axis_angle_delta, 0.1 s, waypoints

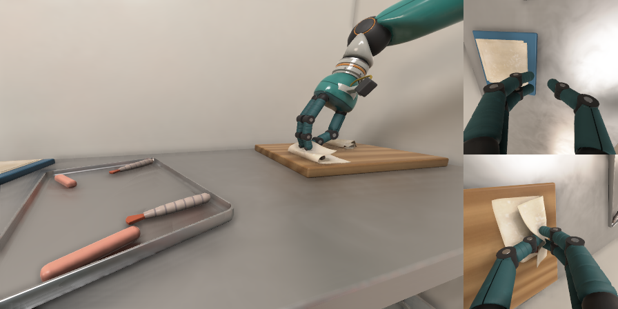R 501 -307 900, 7 45 -89, 14 88 46, 0, tips 0 -4 146, 12 5 148, -12 6 147. L 507 312 935, 21 -1 -98, -98 1 -21, 21, tips 0 20 145, 12 -19 147, -12 -18 147. Base. Head -18 12. Camera 183 -28 957, 93 -30 -21, -31 -95 0

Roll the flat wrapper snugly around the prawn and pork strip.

right position: 0.0 0.0 -0.1; rotation: -0.95 0.31 0.01 1.1; thumb: 0.0 0.8 -0.3; index: 0.0 -0.9 -0.3; middle: 0.0 -0.5 -0.2
left position: 0.0 -0.1 0.0; gripper: 2.1; thumb: 0.0 0.0 0.0; index: 0.0 0.0 0.0; middle: 0.0 0.0 0.0
base: 0.0 0.0 0.0
